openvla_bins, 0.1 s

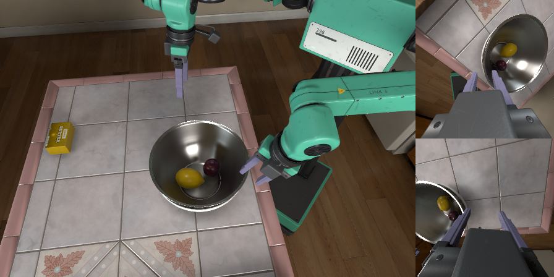R -72 -152 782, -5 66 75, 11 -74 66, 67. L 104 84 640, -29 41 86, -81 -58 1, 34. Camera 750, 1 -58 -82

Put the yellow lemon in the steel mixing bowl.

128 128 128 128 128 128 211 139 123 120 128 128 128 108
